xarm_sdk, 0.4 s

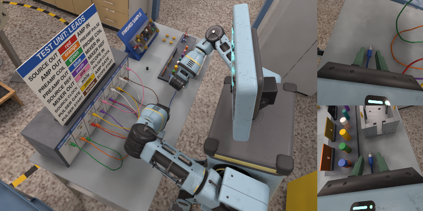R 372 -423 883, 3 -72 -70, -100 -3 0, 36. L 377 87 883, 1 72 -70, 100 -2 0, 32. Base. Camera 256 486 1895, 14 -55 -82, -92 -38 10
right.set_servo_cartesian([372.1, -423.2, 882.5, -179.8, -45.7, -88.2])
right.set_gripper_position(281)
left.set_servo_cartesian([376.5, 86.6, 882.5, -180.0, -45.7, 89.1])
left.set_gripper_position(245)
base.move(0.0, 0.0, 0.0)

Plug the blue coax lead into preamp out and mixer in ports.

right.set_servo_cartesian([372.1, -422.9, 875.7, -179.8, -45.6, -88.1])
left.set_servo_cartesian([376.2, 87.5, 874.6, -180.0, -45.7, 89.1])
